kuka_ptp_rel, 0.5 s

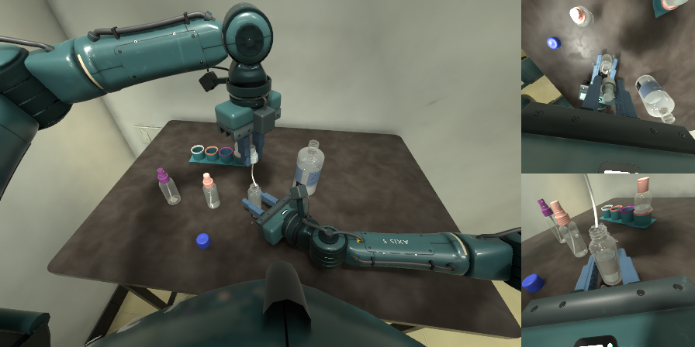R joints 55 36 -97 119 -30 -38 -92, 424 53 34, 64 74 -21, 76 -65 0, 31. L joints 99 24 -84 99 100 -98 126, 427 53 172, 0 0 -100, 77 -64 0, 22. Torso joints 268. Base. Head 5 45. Camera 110 7 441, 70 6 -71, 9 -100 0

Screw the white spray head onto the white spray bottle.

R: GRIP(0.0)
L: PTP_REL {A1 -1.30, A2 0.15, A3 -0.68, A4 1.50, A5 -1.21, A6 1.16, A7 1.08}
L: GRIP(0.3)
